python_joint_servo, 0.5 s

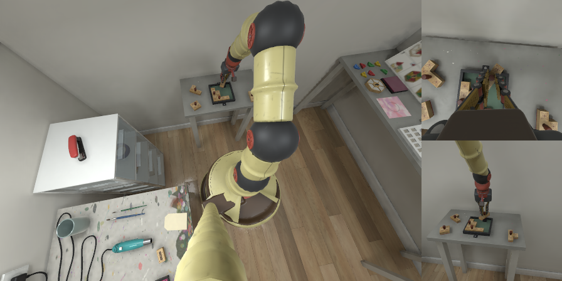R joints 20 14 35 88 15 23 -28, 667 -204 81, 37 -3 -93, -8 -100 0, 14. Torso joints 152. Camera 29 167 818, 33 -14 -93, -39 -92 0
arm.servo_j([0.352, 0.251, 0.606, 1.532, 0.261, 0.393, -0.497])
arm.gripper.move(0.014)
torso.move(0.152)

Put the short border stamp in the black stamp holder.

arm.servo_j([0.496, 0.208, 0.701, 1.458, 0.556, 0.600, -1.360])
arm.gripper.move(0.000)
